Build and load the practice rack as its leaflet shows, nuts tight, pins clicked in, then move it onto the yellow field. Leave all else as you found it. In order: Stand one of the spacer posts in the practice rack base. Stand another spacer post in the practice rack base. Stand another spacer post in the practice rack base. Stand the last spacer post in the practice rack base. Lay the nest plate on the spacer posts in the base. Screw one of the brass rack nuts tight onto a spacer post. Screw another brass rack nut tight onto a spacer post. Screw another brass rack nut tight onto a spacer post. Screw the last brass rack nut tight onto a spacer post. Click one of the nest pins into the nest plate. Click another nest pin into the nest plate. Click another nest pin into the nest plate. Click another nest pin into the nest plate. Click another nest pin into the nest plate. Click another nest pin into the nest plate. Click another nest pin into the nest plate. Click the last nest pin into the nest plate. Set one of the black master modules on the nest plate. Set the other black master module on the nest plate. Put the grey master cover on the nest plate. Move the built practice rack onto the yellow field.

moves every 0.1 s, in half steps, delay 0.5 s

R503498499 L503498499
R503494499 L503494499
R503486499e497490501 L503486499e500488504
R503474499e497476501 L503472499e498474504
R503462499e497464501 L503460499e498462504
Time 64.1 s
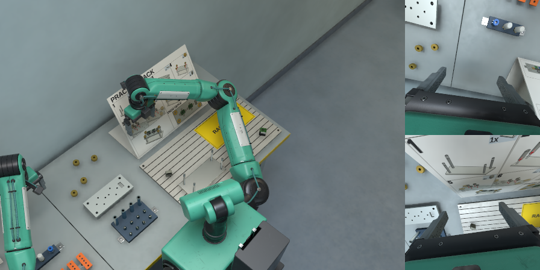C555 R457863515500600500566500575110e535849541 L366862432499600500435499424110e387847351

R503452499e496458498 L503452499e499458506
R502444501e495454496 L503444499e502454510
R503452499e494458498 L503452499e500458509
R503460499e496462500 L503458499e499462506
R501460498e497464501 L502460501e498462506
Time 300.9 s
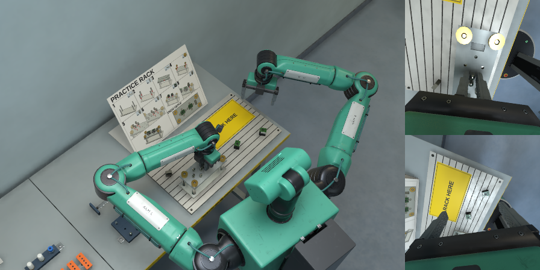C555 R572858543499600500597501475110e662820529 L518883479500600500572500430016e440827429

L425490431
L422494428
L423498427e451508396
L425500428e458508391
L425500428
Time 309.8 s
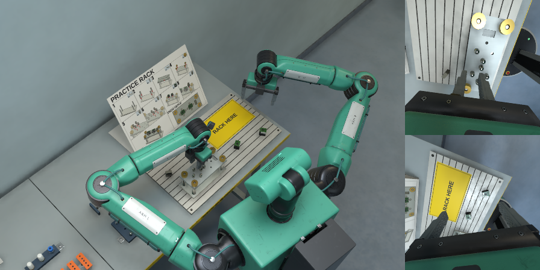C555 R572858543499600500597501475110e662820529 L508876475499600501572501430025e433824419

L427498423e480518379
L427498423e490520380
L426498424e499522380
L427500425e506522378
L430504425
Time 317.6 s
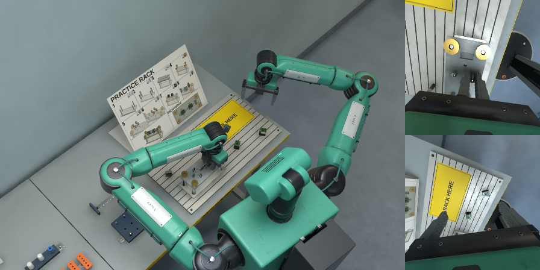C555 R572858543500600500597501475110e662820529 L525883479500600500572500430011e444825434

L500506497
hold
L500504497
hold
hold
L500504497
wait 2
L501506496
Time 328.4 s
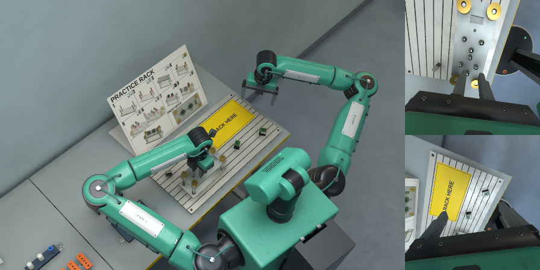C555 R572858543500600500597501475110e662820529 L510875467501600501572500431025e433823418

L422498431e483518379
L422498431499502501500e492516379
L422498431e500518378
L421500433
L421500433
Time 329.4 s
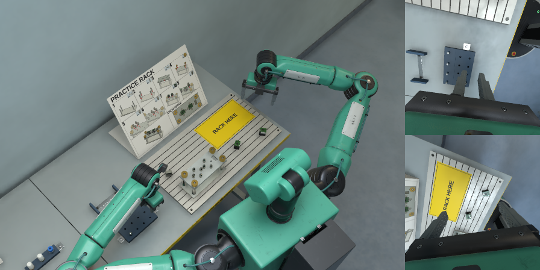C555 R572858543500600500597501475110e662820529 L466875430501600501572500430025e420833353

L497568494
L501564499
L501556499
L501544499
L501528499
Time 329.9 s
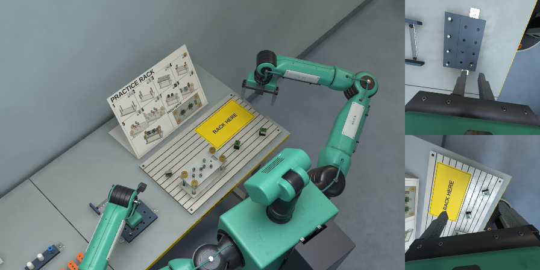C555 R572858543500600500597500475110e662820529 L451886417501600500572500430025e427840328

L501510499
hold
hold
hold
L503498500
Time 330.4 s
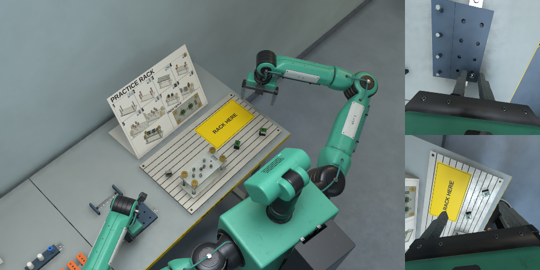C555 R572858543500600500597500475110e662820530 L451901417501600500572500430025e427843327

L503500500
L503500500
hold
hold
L501498499500500500475
hold
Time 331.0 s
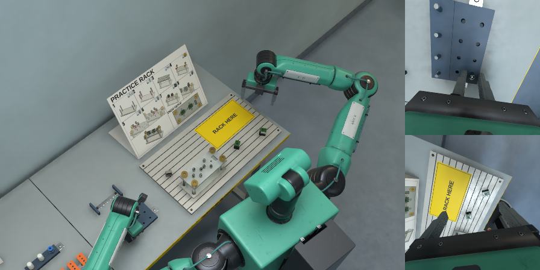C555 R572858543500600500597500475110e662820530 L451902417500600500572500430025e427844327

hold
hold
L503496497
L503476497
L503450497
L503420500
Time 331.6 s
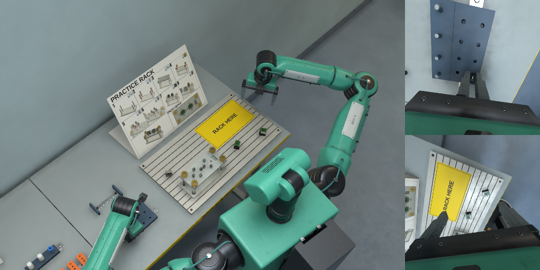C555 R572858543500600500597500475110e662820530 L451902418500600500572500430011e427844327

L503400503e496476513
L512396511
L525404523
L549438545
L571470565
L581490574e473468624
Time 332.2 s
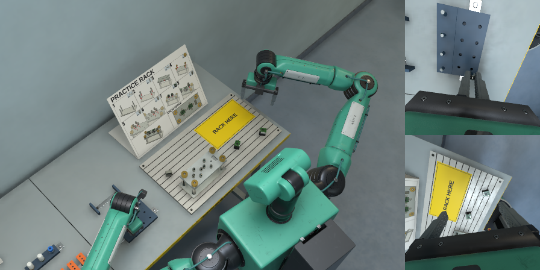C555 R572858543500600500597500475110e662820530 L451892417500600500572500430011e427842327

L581496574e483466625
L583498573e492470628
L583500573e500476630
L581500574e509480630
L580498573e518480625
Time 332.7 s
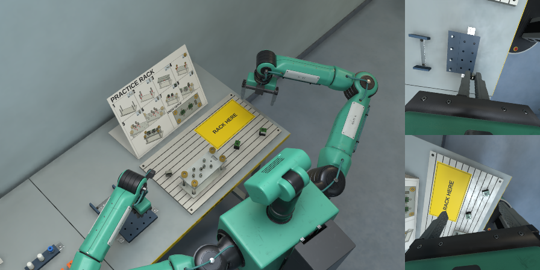C555 R572858543500600500597500475110e662820530 L461872427500600500572500430011e421835344

L581498571e527480622
L583498573
L581500574
L580500573
L580500570
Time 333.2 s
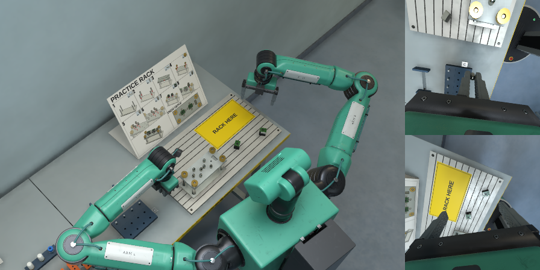C555 R572858543500600500597500475110e662820529 L483872447500600500572500430011e420827379

L580498570e561488596
L578502572e565486589
L574506567e563500582
L550522546503500500500e544512556
L524536522
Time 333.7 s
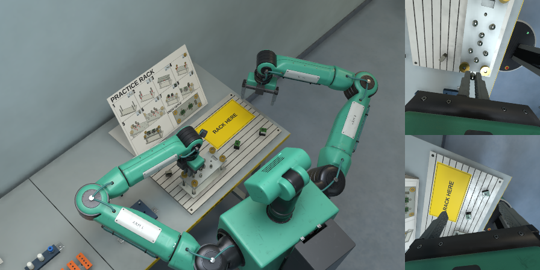C555 R572858543500600500597500475110e662820529 L505872468500600499572500430011e430822412

L504526504
hold
hold
hold
L500510497
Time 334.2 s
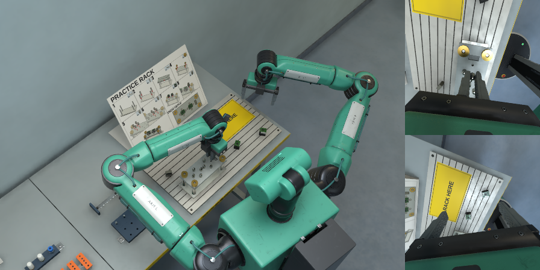C555 R572858543499600500597501475110e662820529 L525875486500600500572500430011e446821435

L497520497
L497522497
L498518496
L500516497
L500518497
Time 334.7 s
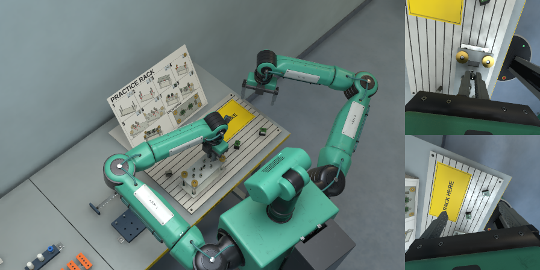C555 R572858543499600500597501475110e662820529 L525878486500600500572500430011e447822436

L500516497
L500508497
L500502497
L500498497
L500496497
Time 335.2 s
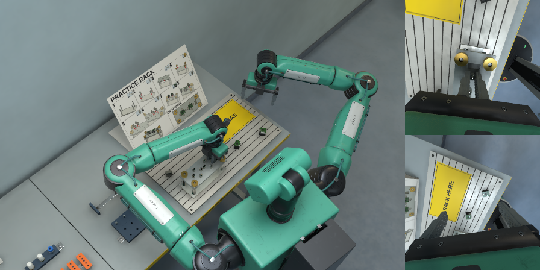C555 R572858543499600500597501475110e662820529 L525882486500600501572500430011e446825436

hold
hold
L500496497500500500514
L500496497500500500505
L500494497
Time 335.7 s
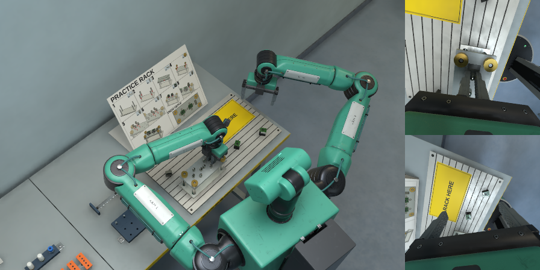C555 R572858543500600500597500475110e662820529 L525883486500600500572500430011e446825436

L500476497
L500450497
L497422494
R498500493500500500460 L488406489
R489512482500500500460 L460420469
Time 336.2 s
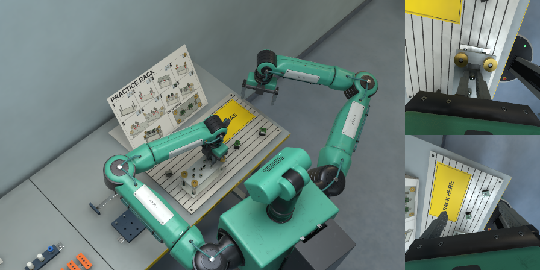C555 R572858543499600500597501475110e662820529 L525883486500600500572500430016e446825436

R477526468500502500460 L434446448
R465544452500504500460 L418476436
R459558438500504500477 L413494432
R457566431500504500500 L412500430e442514404
R457566431500504500500e453504519 L413500429e447514398
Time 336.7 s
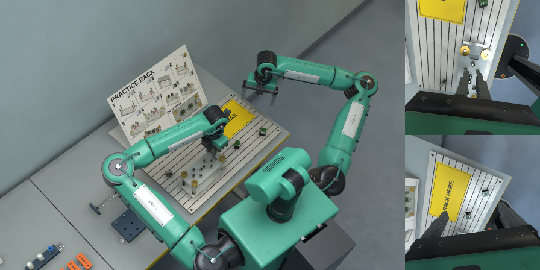C555 R572859543499600500597501475096e662820529 L523865485500600500572500430016e446818434

R457568434500504500500e447504519 L415498430e453518397
R460566439500504500500 L415500430e458526394
R474560457 L412500430e465528390
R488548478 L412500430e474526387
R497526492 L415498430e482526386
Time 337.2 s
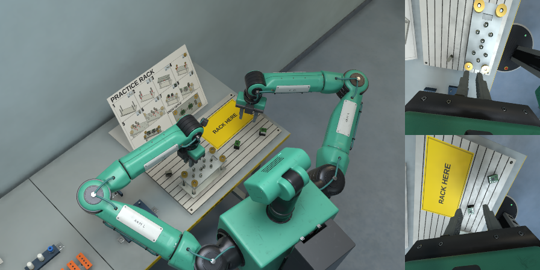C555 R561874528500600500596500472044e655822533 L501861468500600501572500430016e431817411

L416498432e491526391
L413498432e498526393
R501498499 L416498434
L434498445
L454498461
